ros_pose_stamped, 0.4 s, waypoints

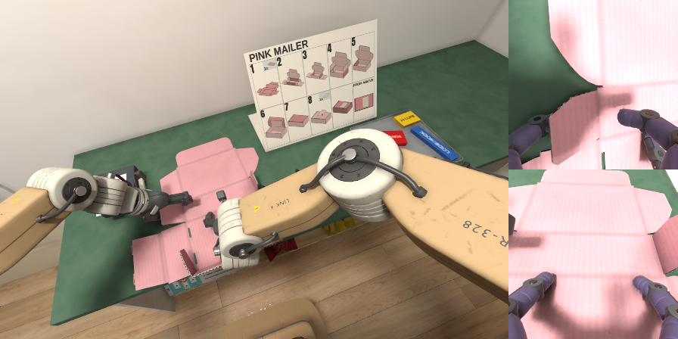R 476 -24 16, 71 2 -71, 2 -100 0, 93, tips 0 -55 146, 0 55 146. L 524 116 20, 22 -30 -93, 3 -95 31, 49, tips 0 33 131, 0 -33 132. Base. Camera 179 -48 610, 55 -12 -83, -31 -95 -7
right_pose: {position: {x: 0.4758, y: -0.0244, z: 0.0165}, orientation: {x: -0.924, y: -0.012, z: -0.382, w: 0.003}}
right_gripper: {position: 0.0929}
right_thumb: {thumb_x: 0.0000, thumb_y: -0.0547, thumb_z: 0.1457}
right_index: {index_x: 0.0000, index_y: 0.0548, index_z: 0.1461}
left_pose: {position: {x: 0.5241, y: 0.1165, z: 0.0196}, orientation: {x: 0.982, y: 0.034, z: 0.105, w: 0.155}}
left_gripper: {position: 0.0492}
left_thumb: {thumb_x: 0.0000, thumb_y: 0.0333, thumb_z: 0.1312}
left_index: {index_x: 0.0000, index_y: -0.0326, index_z: 0.1318}
base: {forward: 0.0000, left: 0.0000, turn_left: 0.000}

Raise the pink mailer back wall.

right_pose: {position: {x: 0.4747, y: -0.0247, z: 0.0092}, orientation: {x: -0.927, y: -0.012, z: -0.376, w: 0.004}}
right_gripper: {position: 0.0910}
right_thumb: {thumb_x: 0.0000, thumb_y: -0.0562, thumb_z: 0.1459}
right_index: {index_x: 0.0000, index_y: 0.0518, index_z: 0.1481}
left_pose: {position: {x: 0.5186, y: 0.0714, z: 0.0531}, orientation: {x: 0.977, y: 0.045, z: 0.133, w: 0.159}}
left_gripper: {position: 0.0472}
left_thumb: {thumb_x: 0.0000, thumb_y: 0.0335, thumb_z: 0.1315}
left_index: {index_x: 0.0000, index_y: -0.0314, index_z: 0.1307}
